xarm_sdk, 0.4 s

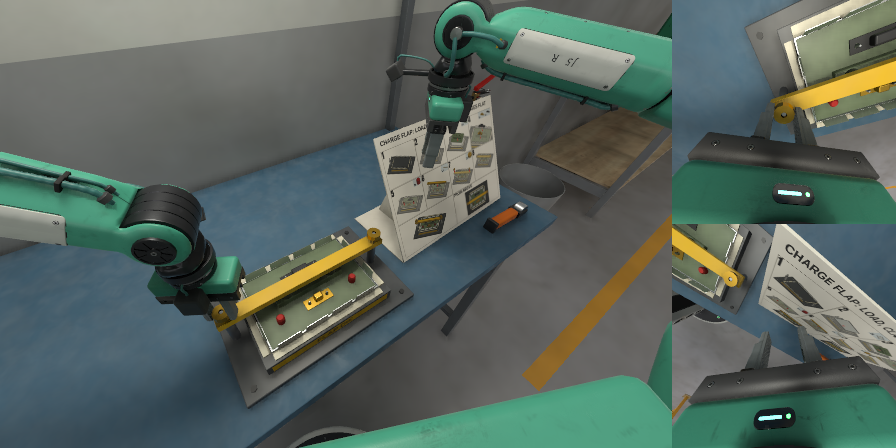R 573 -282 1111, 0 0 -100, 93 -37 0, 40. L 378 138 971, 0 -1 -100, -12 -99 1, 28. Base. Head -10 45. Camera 135 -15 1395, 69 -12 -71, -17 -98 0
right.set_servo_cartesian([572.7, -281.9, 1110.8, 180.0, -0.1, 68.5])
right.set_gripper_position(311)
left.set_servo_cartesian([378.2, 138.3, 970.7, 179.6, 0.2, -6.9])
left.set_gripper_position(218)
base.move(0.0, 0.0, 0.0)
head.move(-10.1, 45.0)

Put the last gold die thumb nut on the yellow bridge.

right.set_servo_cartesian([572.2, -281.6, 1111.6, 179.9, -0.2, 68.5])
left.set_servo_cartesian([378.4, 138.8, 970.1, 179.9, 0.2, -6.9])
left.set_gripper_position(334)
base.move(0.0, -0.2, 0.0)
head.move(-10.0, 45.0)
